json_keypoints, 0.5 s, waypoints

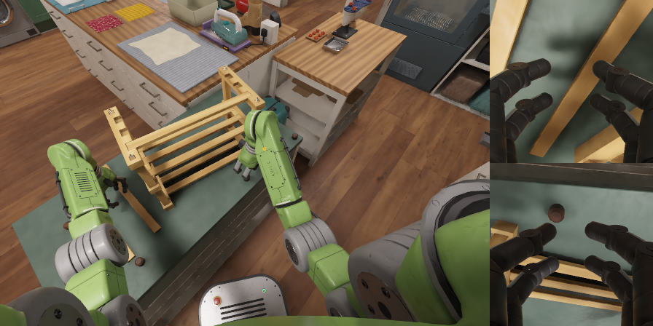R 505 -95 132, 12 11 -99, -67 74 1, 25, tips 18 -21 146, 18 20 146, -18 21 147, -18 -21 147. L 521 394 64, -1 0 -100, 89 -45 -1, 37, tips 18 26 147, 18 -27 146, -18 -26 146, -18 27 147. Base. Camera 103 -6 799, 54 -11 -84, -19 -98 0
{"right": {"points": [490.8, -108.7, 250.6, 519.8, -111.9, 132.0, 489.6, -78.5, 132.3], "thumb": [18.3, -20.6, 146.3], "index": [18.4, 20.4, 146.5], "middle": [-18.4, 20.6, 147.1], "ring": [-18.4, -20.7, 146.6]}, "left": {"points": [521.6, 393.3, 183.7, 546.4, 381.0, 63.5, 495.4, 406.5, 63.9], "thumb": [18.1, 26.4, 146.8], "index": [18.4, -26.6, 146.2], "middle": [-18.4, -26.3, 146.1], "ring": [-18.4, 26.6, 146.9]}, "base": [0.0, 0.0, 0.000]}

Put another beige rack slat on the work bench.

{"right": {"points": [491.0, -110.6, 250.3, 520.0, -113.8, 131.7, 489.6, -80.3, 132.0], "thumb": [17.9, -20.8, 146.5], "index": [18.4, 20.5, 146.1], "middle": [-18.4, 20.7, 147.0], "ring": [-18.4, -21.2, 146.1]}, "left": {"points": [521.4, 391.4, 184.8, 546.3, 379.3, 64.6, 495.2, 404.8, 65.0], "thumb": [18.1, 26.1, 146.8], "index": [18.4, -25.9, 146.1], "middle": [-18.4, -26.5, 146.1], "ring": [-18.4, 26.5, 147.0]}, "base": [4.6, -108.9, 0.271]}
